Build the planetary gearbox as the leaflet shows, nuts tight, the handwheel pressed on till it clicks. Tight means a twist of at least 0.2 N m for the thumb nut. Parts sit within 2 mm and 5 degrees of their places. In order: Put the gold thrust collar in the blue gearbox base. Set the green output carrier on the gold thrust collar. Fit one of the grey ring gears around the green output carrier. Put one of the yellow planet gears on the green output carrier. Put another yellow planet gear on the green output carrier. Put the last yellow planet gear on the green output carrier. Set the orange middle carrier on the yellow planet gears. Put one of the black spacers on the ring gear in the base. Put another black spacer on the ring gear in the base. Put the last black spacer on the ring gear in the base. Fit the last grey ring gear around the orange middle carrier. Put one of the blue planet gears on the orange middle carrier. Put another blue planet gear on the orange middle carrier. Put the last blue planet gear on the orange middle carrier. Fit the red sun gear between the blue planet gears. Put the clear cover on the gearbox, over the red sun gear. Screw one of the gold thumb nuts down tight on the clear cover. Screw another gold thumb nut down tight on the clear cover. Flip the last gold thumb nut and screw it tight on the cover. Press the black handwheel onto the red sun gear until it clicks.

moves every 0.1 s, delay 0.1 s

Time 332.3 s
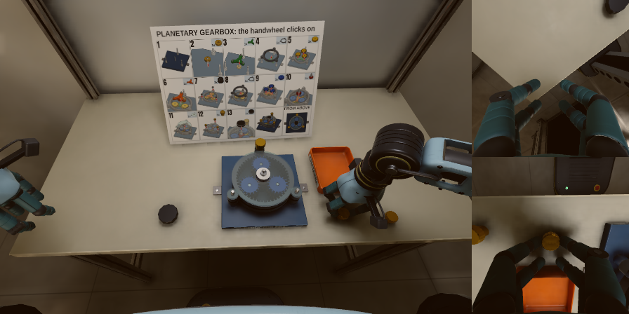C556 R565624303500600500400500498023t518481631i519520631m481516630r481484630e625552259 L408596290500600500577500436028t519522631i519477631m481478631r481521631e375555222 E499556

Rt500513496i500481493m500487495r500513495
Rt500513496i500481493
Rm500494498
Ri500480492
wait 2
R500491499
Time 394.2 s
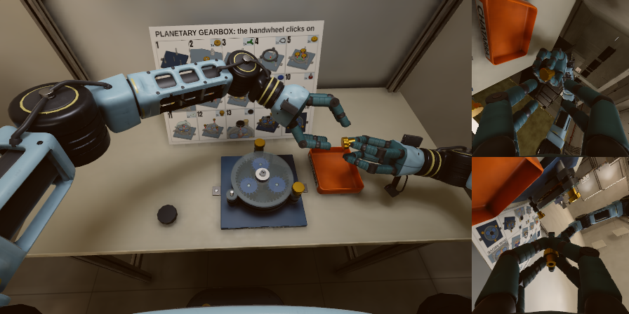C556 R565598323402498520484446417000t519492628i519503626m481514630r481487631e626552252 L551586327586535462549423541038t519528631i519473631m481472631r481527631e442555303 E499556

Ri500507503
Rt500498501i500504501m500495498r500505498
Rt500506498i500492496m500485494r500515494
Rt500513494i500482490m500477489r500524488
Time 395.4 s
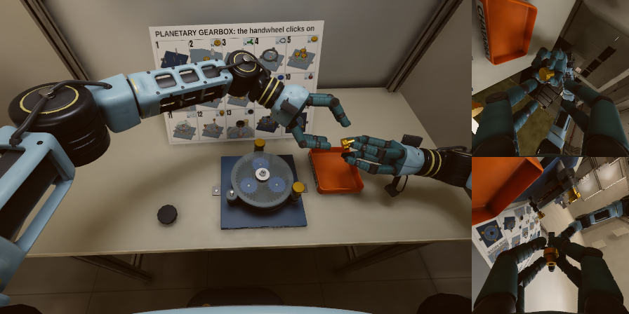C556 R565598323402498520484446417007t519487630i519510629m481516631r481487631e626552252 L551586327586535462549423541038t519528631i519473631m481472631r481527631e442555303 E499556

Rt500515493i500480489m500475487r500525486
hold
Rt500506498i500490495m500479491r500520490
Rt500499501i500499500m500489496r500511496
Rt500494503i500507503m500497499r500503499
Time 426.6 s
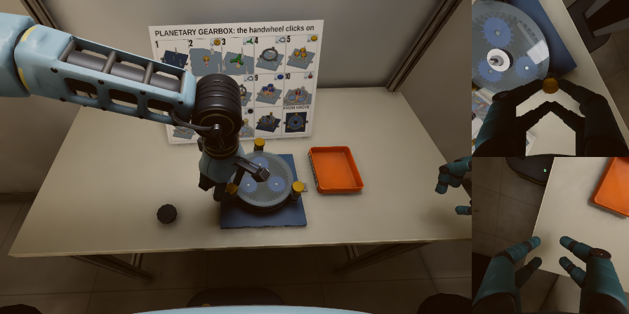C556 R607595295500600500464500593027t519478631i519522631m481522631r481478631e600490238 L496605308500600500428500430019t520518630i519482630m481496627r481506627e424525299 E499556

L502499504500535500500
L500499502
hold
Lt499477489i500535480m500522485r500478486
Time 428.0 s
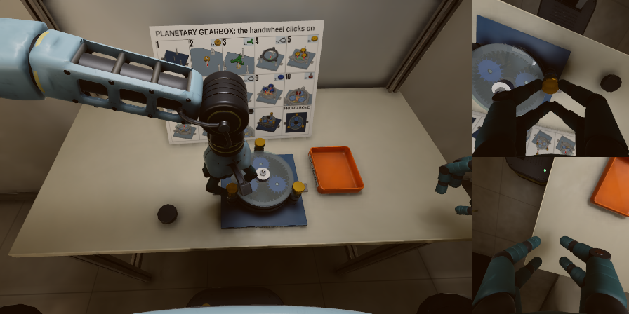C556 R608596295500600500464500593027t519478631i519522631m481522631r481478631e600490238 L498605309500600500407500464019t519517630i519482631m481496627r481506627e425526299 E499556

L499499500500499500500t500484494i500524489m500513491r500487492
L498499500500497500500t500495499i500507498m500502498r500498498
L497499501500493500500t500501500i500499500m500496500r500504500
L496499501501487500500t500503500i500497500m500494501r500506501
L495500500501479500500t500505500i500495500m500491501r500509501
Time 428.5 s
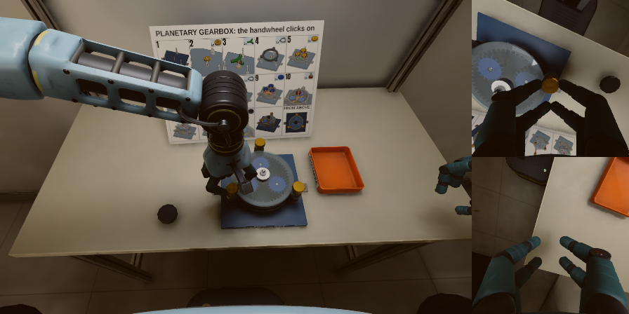C556 R608596295500600500464500593027t519478631i519522631m481522631r481478631e600490238 L497605309500600500408500460023t519519631i519480631m481494627r481508627e425526299 E499556

L494500497500465500500t500506500i500495500m500485503r500512503
L493500494500451500500i500497500m500486503r500512503
L492499491500438500500t500501500i500499500m500489503e498490496
L493499489500431500500t500499500i500501500r500506502e498487495
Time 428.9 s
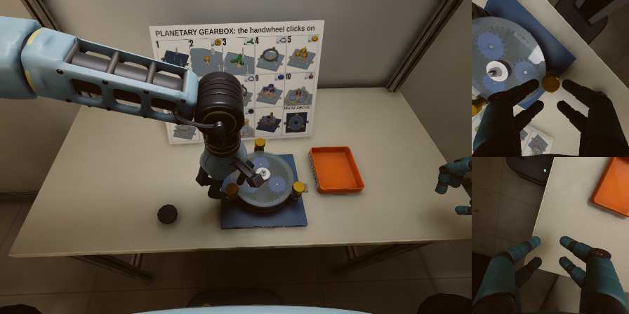C556 R608596295500600500464500593027t519478631i519522631m481522631r481478631e601490238 L496605308500600500431500427033t519525631i519476631m481480630r481520630e424525298 E499556

L495499488500427499500e500486495
L497499487500426499500e502486495
L499500487499426499500e505486496
L501500487499426500500
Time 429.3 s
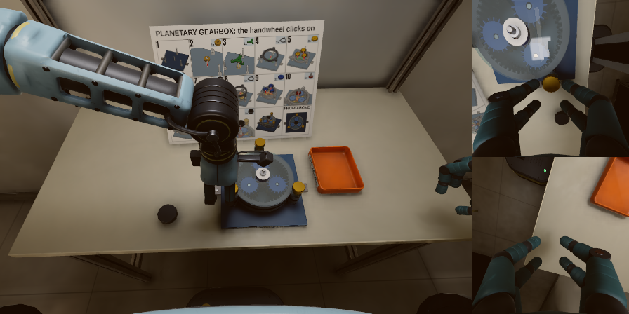C556 R608595295500600500464500593027t519478631i519522631m481522631r481478631e601490238 L494605305500600501505501400031t519524631i519476631m481476631r481524631e424521297 E499556

L504500488499425500500r500499500
L506499489500425500500
L508499491500425500500e516485496
L510499493500425499500e518484495
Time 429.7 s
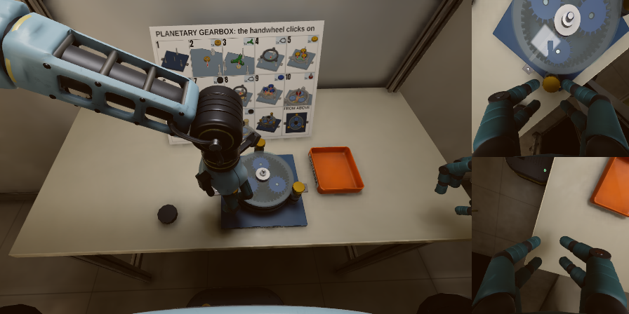C556 R608596295501600500464500593027t519478631i519522631m481522631r481478631e601490238 L496605301500600500577500437031t519524631i519477631m481476631r481524631e427517296 E499556

L511500495500425499500e520484495
L511499498500425499500e521485495
L511500501500426500500e522486495
L510499503499426500500e522486494
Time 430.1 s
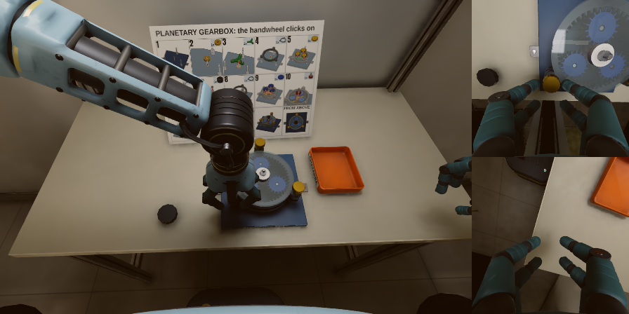C556 R608595295501600500464500593027t519478631i519522631m481522631r481478631e600490238 L499605300500600501599500515031t519524631i519477631m481476631r481523631e433511294 E499556

L510499505500426500500
L508499507500425499500
L506499509500425500500
L504500510500427499500
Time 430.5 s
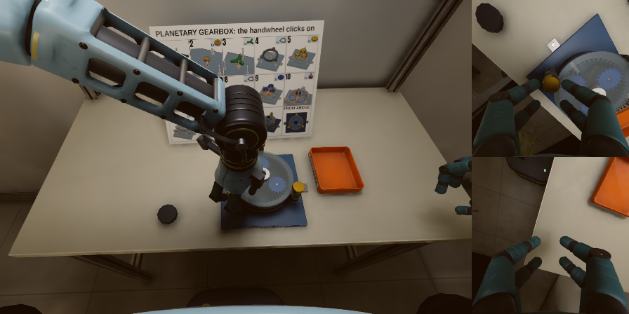C556 R608596295501600500464500593027t519478631i519522631m481522631r481478631e600490238 L503605302500600500555500583031t519524631i519477631m481476631r481523631e440507292 E499556

L501500509500436500500
L500499508500448500500
L499499505500467500500
hold
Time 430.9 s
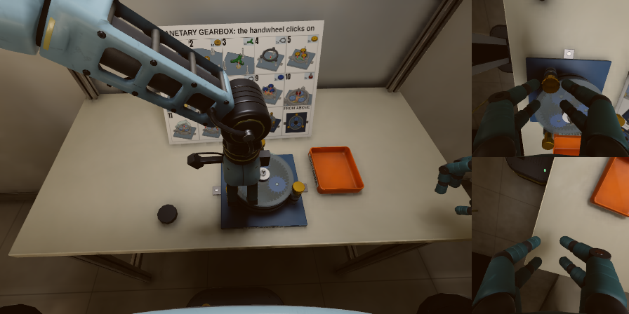C556 R608596295501600500464500593027t519478631i519522631m481522631r481478631e600490238 L504605305500600500488500599031t519524631i519477631m481476631r481523631e445503289 E499556

hold
hold
hold
L499500498500503500500t500493500i500505500m500505500r500495500
L499500498500506500500t500490500
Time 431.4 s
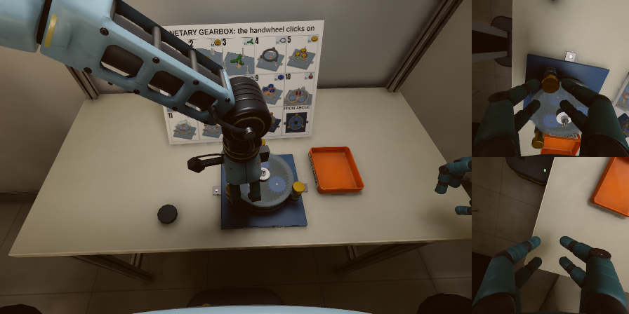C556 R608596295501600500464500593027t519478631i519522631m481522631r481478631e600490238 L504605306500600500480500598031t519524631i519477631m481476631r481523631e446502289 E499556

L499500496500513500500t500495500i500505500m500505500r500495500
L499499495500521500500t500501500i500505500m500505500r500495500
L499500492500535500500i500501500m500505500r500495500
L498500491501549500500t500498499i500501499m500502500r500498500
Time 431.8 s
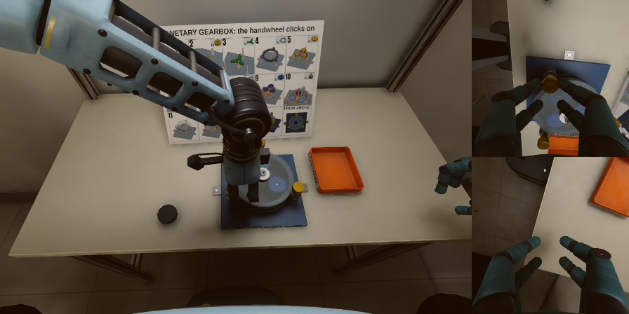C556 R608596295500600500464500593027t519478631i519522631m481522631r481478631e600490238 L504605305500600500495500600024t519520631i519480632m481482631r481517631e444504290 E499556

L496500489501561500500t500486495i500518493m500516493r500484493e486511508
L494500489500568500500t500475489i500534482m500530483r500470483e483512508
L492499490500572500500t500468483i500543471m500538472r500462472e481513508
L490499491500574500500t500470484i500541473m500527480r500473480e479515508
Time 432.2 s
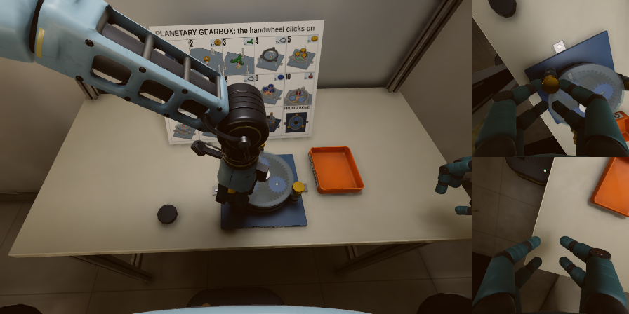C556 R608596295500600500464500593027t519478631i519522631m481522631r481478631e600490238 L503605302500600501550500587020t519519631i519482631m481494627r481506627e441506292 E499556

L488499492500574500500t500471485i500539474m500526482r500474481e478515508
L487499494500574500500t500472486i500538476m500524484r500476483e478515507
L486499497500574500500t499473486e479515506
L486499500501574500500i500537477m500523484r500477484e479516505
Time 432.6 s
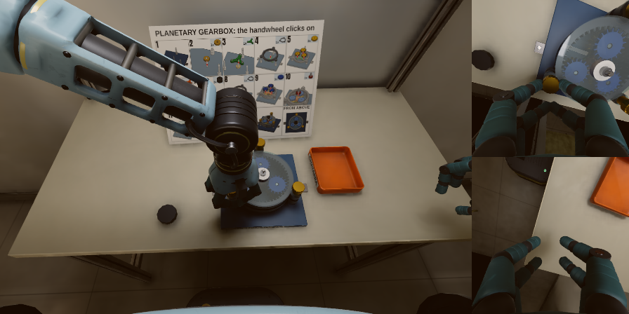C556 R608596295500600500464500593027t519478631i519522631m481522631r481478631e600490237 L500605300500600500598500522019t519518630i519483631m481495626r481505626e434511294 E499556

L487499502501574500500t499473487m500523485r500477485e481516504
L487499504501574500500e482515503
L489499506500574500500e485515503
L490499508500574500500t500474487i500536478r500478485e487515503
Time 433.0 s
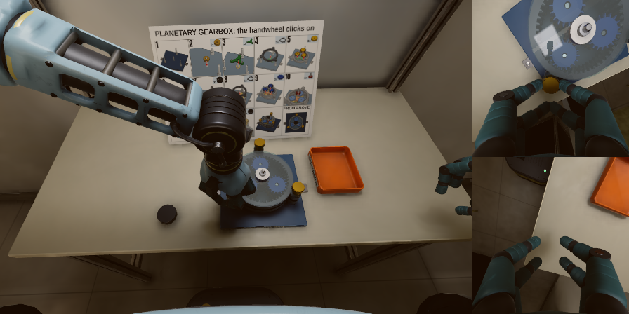C556 R607596295500600500464500593027t519478631i519522631m481522631r481478631e600490237 L496605301500600500582500443019t518518630i519483631m481495626r481505626e427516295 E499556

L493499510500575501500e490515504
L495499511501575500500e493514504
L497499511501574500500t500474488i500536479m500522486
L500499511501574500500
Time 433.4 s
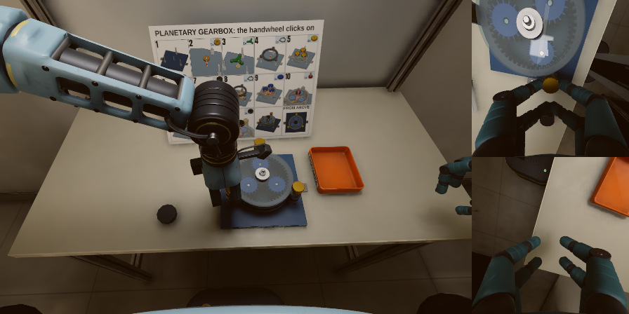C556 R607595295500600500464500593027t519478631i519522631m481522631r481478631e600490237 L494605304500600500512500401019t519518630i519483631m481495626r481505626e424520297 E499556

L502499510501574500500
L504499509500573500500e505512505
L505499508500565500500t499475488i500536479r500479486e505509504
L505499506500554500500t499476489m500521486e506505503
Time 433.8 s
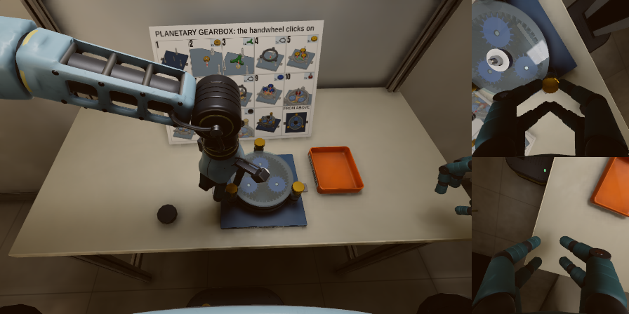C556 R607596295500600500464500593027t519478631i519522631m481522631r481478631e600490238 L495605308500600500435500424019t519517630i519482631m481495626r481505626e423525298 E499556

L503499503501535500500i500535480m500521487r500479487e504504502
L501499502m500520487r500480487
hold
L499499501500502500500
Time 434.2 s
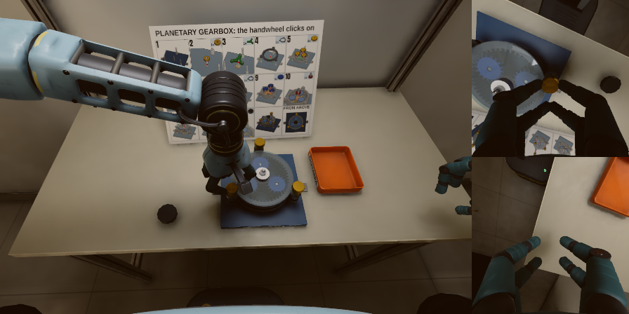C556 R608595295500600500464500593027t519478631i519522631m481522631r481478631e600490238 L497605309500600500407500464019t518517630i519482631m481495626r481505626e425527299 E499556

hold
Lt500477489
hold
L499500499500500500500
hold
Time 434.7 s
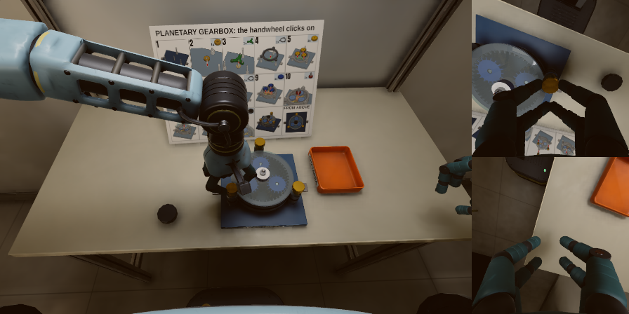C556 R608595295500600500464500593027t519478631i519522631m481522631r481478631e600490238 L498605309500600500406501466019t519517630i519482631m481495626r481505626e425527299 E499556

hold
hold
L499500499500500500500
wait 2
Lm500519487r500481487
Lt500484494i500526488m500513492r500487492
L498499500500497500500t500495499i500508498m500502498r500498498
L497499500500493500500t500501500i500499500m500496500r500504500
L496499500500486500500t500503500i500497500m500494500r500506500
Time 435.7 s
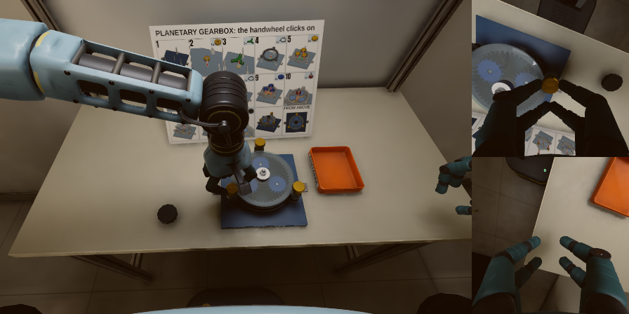C556 R608595295500600500464500593027t519478631i519522631m481522631r481478631e600490238 L498605309501600500406501465020t519518631i519482631m481494626r481505627e425527299 E499556

L495499499500478500500t500505500i500495500m500491501r500509501
L494500497500464500500t500506500i500495499m500487503r500513503
L493500494500451500500t500504500i500497500m500488504r500513504
L492499491500438500500t500501500i500499500m500490503r500510503e499490496
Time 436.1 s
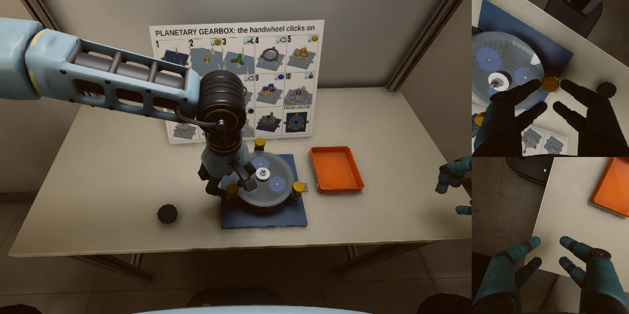C556 R608595295500600500464500593027t519478631i519522631m481522631r481478631e601490238 L497605309500600500416500445029t519523631i519477631m481486627r481514627e424526299 E499556

L493499489500431500500t500499500m500494502r500506502e499487495
L495499488500426500500e501485495
L497500487500425500500r500502501e503486496
L499500487500424499500e505487496
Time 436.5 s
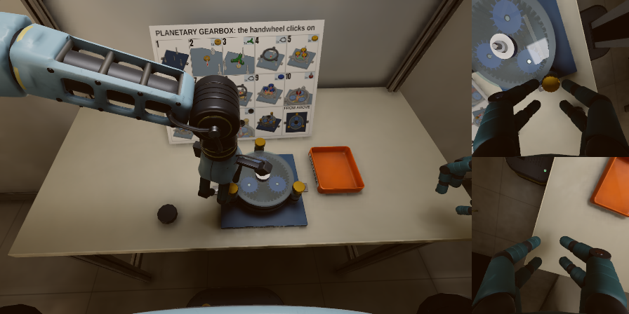C556 R608595295500600500464500593027t519478631i519522631m481522631r481478631e601490238 L495605306500600501474501404032t519524631i519476631m481477630r481523630e424522297 E499556

L501500487500424499500e507488497
L504499488500424499500m500500501r500499500e510485496
L506499489499424500500r500499500e514486497
L509499491499424500500e517485497
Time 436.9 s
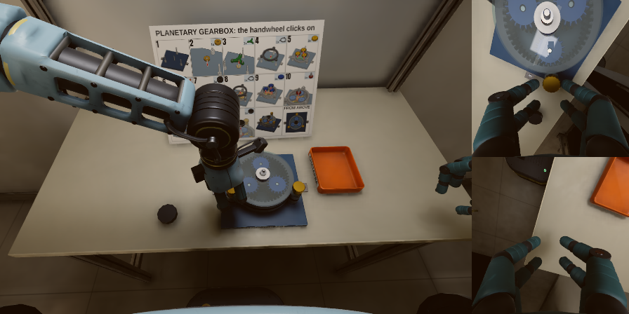C556 R608595295501600500464500593027t519478631i519522631m481522631r481478631e601490238 L495605302500600501564500423031t519524631i519476631m481476631r481524631e427517296 E499556

L510499493499424500500e519486497
L511500496500424500500e520485496
L511499498500424499500e521485495
L511500501500424499500
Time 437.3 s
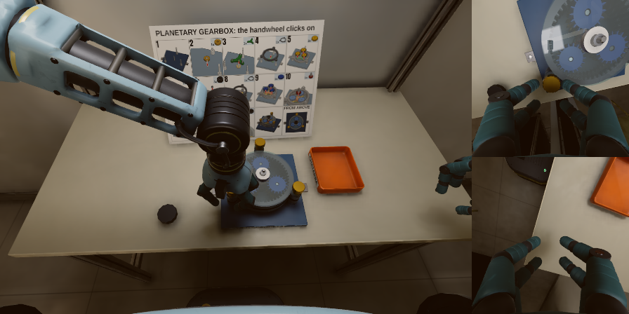C556 R608595295501600500464500593027t519478631i519522631m481522631r481478631e600490238 L498605300500600500599500486031t519524631i519476631m481476631r481523631e431513295 E499556

L511499504500424499500
L510499506500424500500
L508499507500424500500
L505499509500424500500e521485490
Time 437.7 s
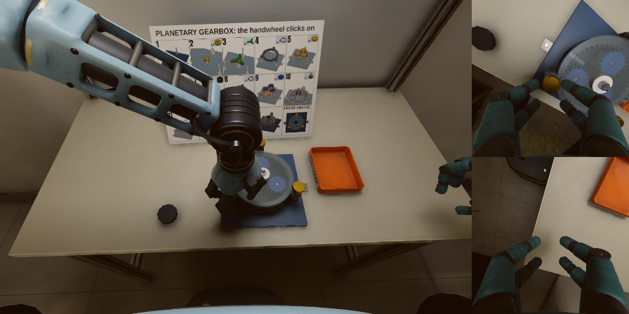C556 R608595295501600500464500593027t519478631i519522631m481522631r481478631e600490238 L502605301500600500576500566031t519524631i519476631m481476631r481523631e438509293 E499556

L503500510500427500500e520485489
L501499510500435500500
L500499508500448499500
L499499505500467499500
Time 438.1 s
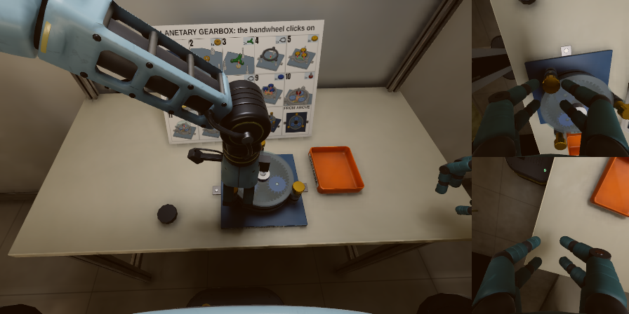C556 R608595295501600500464500593027t519478631i519522631m481522631r481478631e600490238 L504605305500600500504500600031t519524631i519476631m481476632r481523631e444504290 E499556

L499500502500483500500
L499500500
hold
hold
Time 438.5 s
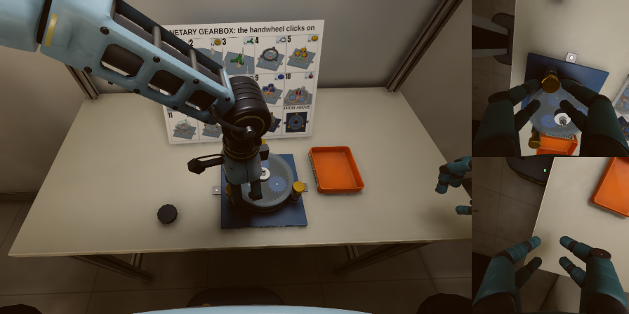C556 R608595295501600500464500593027t519478631i519522631m481522631r481478631e600490238 L504605306500600500474500597031t519524631i519476631m481476632r481523631e446502289 E499556

Lt500499500i500502500m500502500r500499500
L499499498501503500500t500490500i500506500m500506500r500495500
L499499498501507500500
L499499497500514500500t500495500i500506500m500506500r500495500
